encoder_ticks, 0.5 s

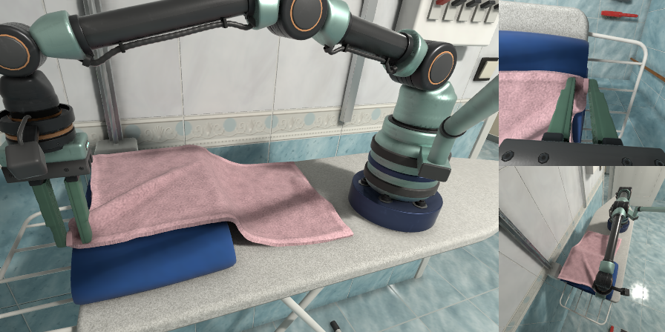R joints -47 70 34 77 93, 399 432 965, 0 0 -100, 71 70 0, 17. Camera 69 610 1244, 36 -81 -47, -90 -43 5
1510,2841,2431,2923,3104,17

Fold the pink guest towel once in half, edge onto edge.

1510,2844,2432,2919,3104,2
